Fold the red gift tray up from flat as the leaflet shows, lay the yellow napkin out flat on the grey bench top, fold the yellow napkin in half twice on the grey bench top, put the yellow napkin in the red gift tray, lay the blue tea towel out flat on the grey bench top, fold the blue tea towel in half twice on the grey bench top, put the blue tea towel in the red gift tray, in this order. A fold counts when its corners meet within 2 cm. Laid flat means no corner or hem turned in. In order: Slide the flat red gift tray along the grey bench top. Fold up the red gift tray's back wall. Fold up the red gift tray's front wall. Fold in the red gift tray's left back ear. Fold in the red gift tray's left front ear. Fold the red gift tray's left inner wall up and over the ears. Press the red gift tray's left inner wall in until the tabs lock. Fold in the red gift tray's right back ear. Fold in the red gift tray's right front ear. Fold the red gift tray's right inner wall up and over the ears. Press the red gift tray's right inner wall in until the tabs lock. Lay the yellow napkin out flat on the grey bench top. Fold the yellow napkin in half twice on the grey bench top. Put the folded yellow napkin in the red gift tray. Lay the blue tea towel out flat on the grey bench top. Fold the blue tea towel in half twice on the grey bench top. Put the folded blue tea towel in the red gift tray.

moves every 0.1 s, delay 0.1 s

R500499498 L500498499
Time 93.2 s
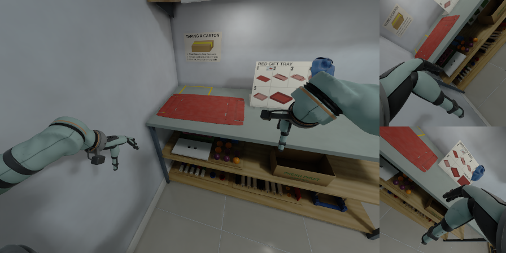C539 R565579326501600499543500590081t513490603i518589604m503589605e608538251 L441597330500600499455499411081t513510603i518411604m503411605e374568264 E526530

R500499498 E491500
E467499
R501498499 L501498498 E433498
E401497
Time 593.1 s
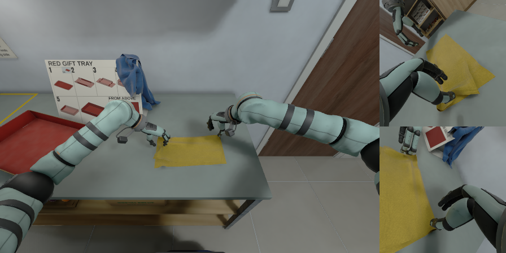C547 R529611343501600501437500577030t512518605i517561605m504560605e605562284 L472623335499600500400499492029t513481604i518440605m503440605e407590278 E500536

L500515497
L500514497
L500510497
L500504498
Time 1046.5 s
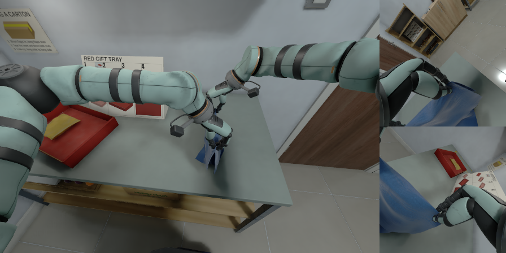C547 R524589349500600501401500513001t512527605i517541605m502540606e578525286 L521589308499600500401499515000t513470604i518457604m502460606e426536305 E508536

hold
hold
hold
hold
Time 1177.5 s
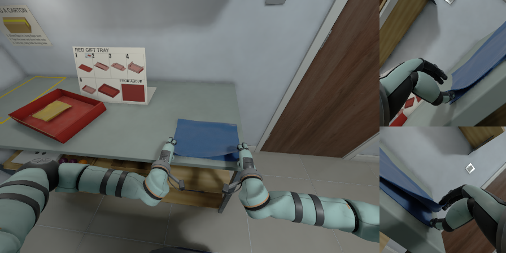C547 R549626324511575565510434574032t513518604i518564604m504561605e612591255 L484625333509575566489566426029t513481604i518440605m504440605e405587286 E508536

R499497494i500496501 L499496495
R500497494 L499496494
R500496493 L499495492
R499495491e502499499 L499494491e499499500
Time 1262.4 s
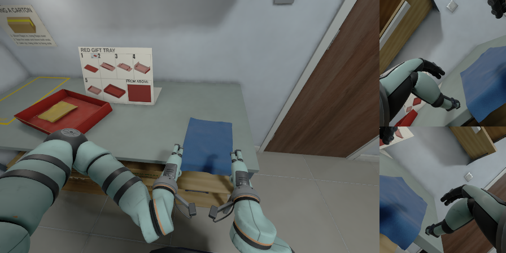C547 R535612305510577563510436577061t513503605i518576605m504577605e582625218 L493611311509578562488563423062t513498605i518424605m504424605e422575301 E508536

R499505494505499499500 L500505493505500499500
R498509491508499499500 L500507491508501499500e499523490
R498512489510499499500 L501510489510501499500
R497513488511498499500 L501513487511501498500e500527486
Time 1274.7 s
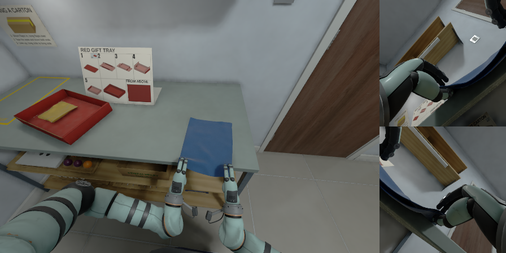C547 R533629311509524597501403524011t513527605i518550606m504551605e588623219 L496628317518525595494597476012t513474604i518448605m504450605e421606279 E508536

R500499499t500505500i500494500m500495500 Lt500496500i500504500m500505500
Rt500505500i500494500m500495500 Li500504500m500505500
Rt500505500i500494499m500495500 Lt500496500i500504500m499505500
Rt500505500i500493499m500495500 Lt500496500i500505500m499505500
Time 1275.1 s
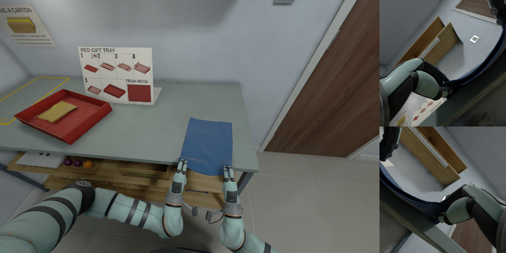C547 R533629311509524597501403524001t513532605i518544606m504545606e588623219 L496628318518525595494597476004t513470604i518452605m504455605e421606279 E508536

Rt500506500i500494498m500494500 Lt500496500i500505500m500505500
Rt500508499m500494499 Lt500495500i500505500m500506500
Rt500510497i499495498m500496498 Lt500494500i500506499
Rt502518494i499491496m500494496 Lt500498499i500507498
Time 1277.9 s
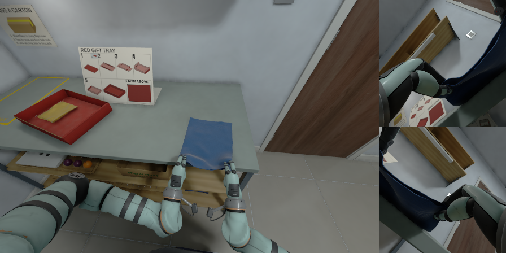C547 R534622313509536593502407536000t512532606i519541605m503542606e591622219 L496621319517537591492593464000t513470606i514457605m504459607e418601283 E508536

R501476504489501501500 L500476501489499502500
R501474504488500501500 L500474501488499502500
R500474504488500501500e497500510 L501474501488500502500e495485510
R500475504488500501500 L501474502488500502500
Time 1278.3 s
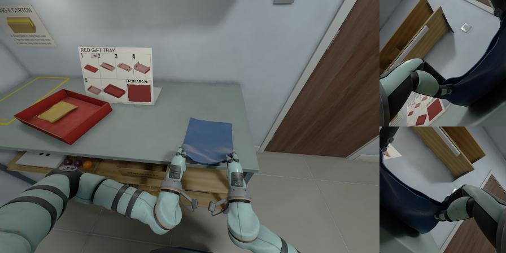C547 R534612315508553584504415553000t512532606i519541605m503542606e590622222 L496611320515554583489584447000t513470606i514457605m504459607e414594287 E508536

R500475503487500501500 L500474503488500502500
R500475503487500501500 L500474502488500502500
R499475504488500501500 L500473501488500502500e501489507
R500475504488500501500 L500473501488500502500
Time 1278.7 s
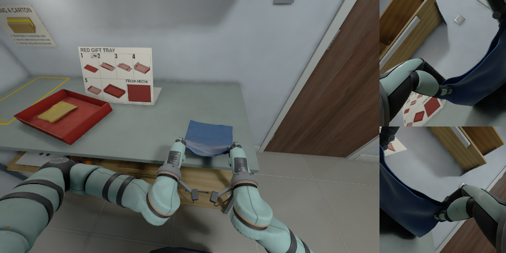C547 R534603316507567574505426567000t512533606i519542605m503542606e586623226 L496602321513568572487573433000t513470606i514457605m504459607e413591289 E508536

R500477503488500501500 L501476501489500502500
R500486501492500500500 L501485500494500502500
hold
R500498499 L500497499500500500500
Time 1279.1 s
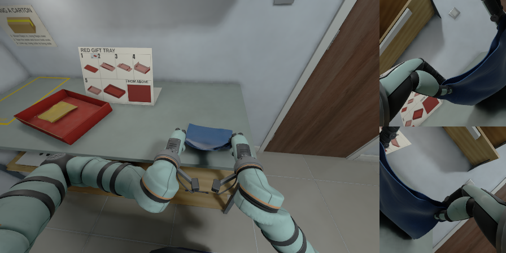C547 R534597317506577564505436577000t512533606i519542605m503542606e577624234 L497595321511577563484564425000t513470606i514457605m504459607e415589291 E508536

hold
hold
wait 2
L501499498
hold
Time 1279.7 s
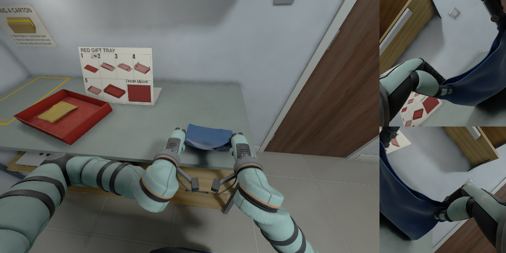C547 R534597317506577564505436577000t512533606i519542605m503542606e576624234 L496594321511577563484564425000t513470606i514457605m504459607e415589291 E508536

hold
hold
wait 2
Re515493511
Re534482526
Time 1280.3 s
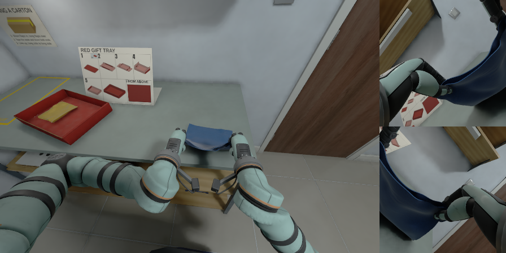C547 R534597317506577564505436577000t512533606i519542605m503542606e576624234 L497595321511577563485564425000t513470606i514457605m504459607e415589291 E508536

Re542472534
Re540466536
R500498499e535461535
Re530457535
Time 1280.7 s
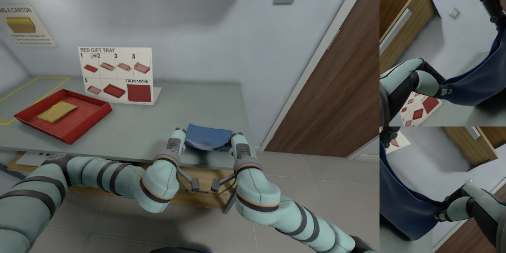C547 R534597317507576564505435576000t512533606i519542605m503542606e596608250 L497594321511577563484564425000t513470606i514457605m504459607e415589291 E508536

Re525454534
Re519453532
Re514451530
Re509450529
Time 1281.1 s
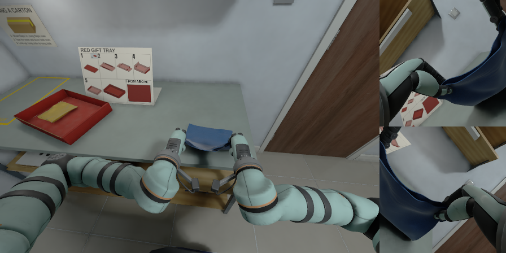C547 R534597317507576564505435576000t512533606i519542605m503542606e605588264 L497595321511577563484564425000t513470606i514457605m504459607e415589291 E508536

Re504449527
R500490499496500501500e501458520 L500490499496500501500
R501479499491500501500 L500479500492500501500e507496506
R501474498488500501500 L500473500490500502500
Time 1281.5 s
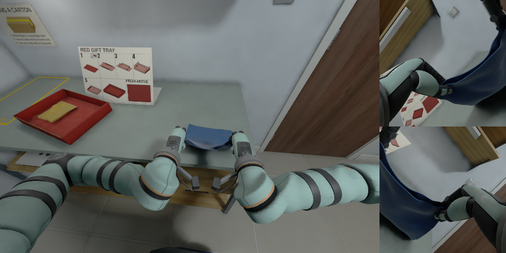C547 R534593317506580560506440580000t512533606i519542605m503542606e606570272 L497590321511581558484559421000t513470606i514457605m504459607e417588292 E508536

R500472499488500501500 L500471499489500502500e517499507
R499472499488500501500 L500472499489500502500
R499473498489500500500 L500473499489500502500
R499473498489500500500e499473506 L499473498489499502500e526495510
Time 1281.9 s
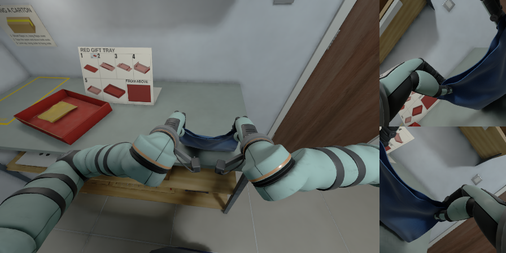C547 R534582316505589545506455589000t512533606i519542605m503542606e606562275 L496579320508590543482544412000t513470606i514457605m504459607e426590294 E508536

R500473498488500501500 L500472498489500502500e510466520
R499475496489500501500 L500473496490501502500
R499478493491500501500 L499477493492500502500e486437520
R499479491492500500500 L498479492492500502500
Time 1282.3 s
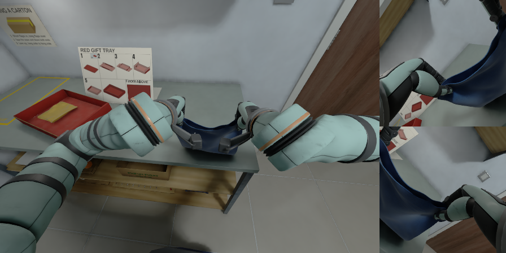C547 R534572314503595530507470595000t512533606i519542605m503542606e605549276 L496569319505595530481531407000t513470606i514457605m504459607e425568303 E508536

R498479491493500500500 L498478492492500502500e491451506
R498479492493500501500 L499478492492500502500e492455502
R499480493492500501500 L499478492492500501500e494461499
R500484491494500500500 L499483490493500500500
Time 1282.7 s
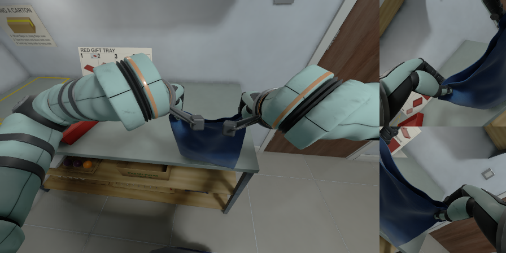C547 R534564311502598519507481598000t512533606i519542605m503542606e605539276 L495560316503598519481519404000t513470606i514457605m504459607e422547305 E508536

R499491489496500500500 L499492489496500500500e496480498
R499496487497500500500 L499496489497500501500
R499497487498500500500 L498496488
R499496491 L499496491
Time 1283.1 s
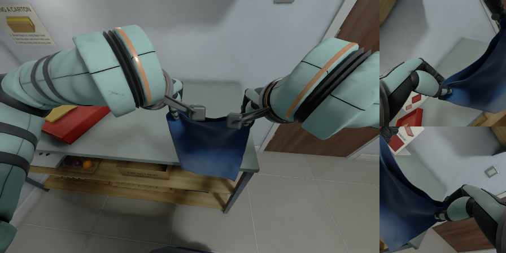C547 R533561305502599514507485599000t512533606i519542605m503542606e605533275 L495558311502599514481514403000t513470606i514457605m504459607e420538303 E508536

R499497495499500500500 L500497496499500500500
L500498498
hold
hold
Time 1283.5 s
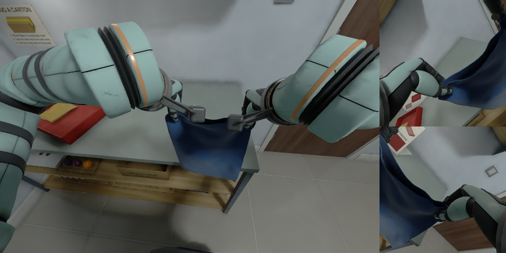C547 R533561305502599513507486599000t512533606i519542605m503542606e605532275 L495557310502599513481513403000t513470606i514457605m504459607e420537303 E508536

hold
hold
hold
hold
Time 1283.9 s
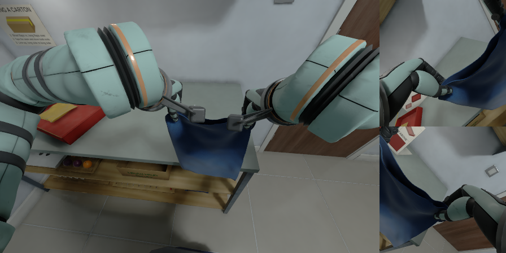C547 R533561304502599513507486599000t512533606i519542605m503542606e605532275 L495557310502599513481513403000t513470606i514457605m504459607e420537303 E508536

hold
hold
hold
hold
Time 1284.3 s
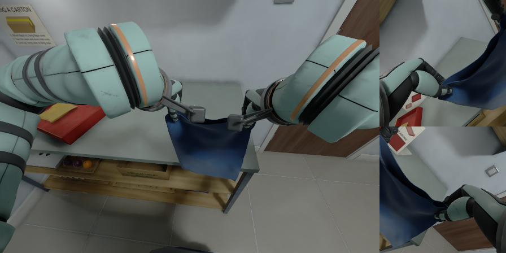C547 R533561304502599513507486599000t512533606i519542605m503542606e605532275 L495557310502599513481513403000t513470606i514457605m504459607e420537303 E508536

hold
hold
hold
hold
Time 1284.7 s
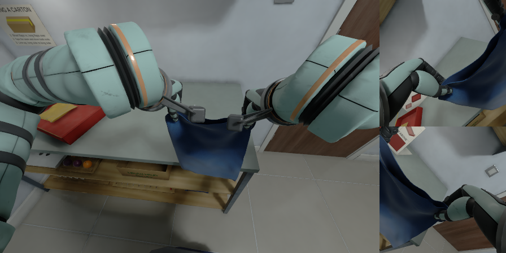C547 R533561304502599513507486599000t512533606i519542605m503542606e605532275 L495557310502599513481513403000t513470606i514457605m504459607e420537303 E508536

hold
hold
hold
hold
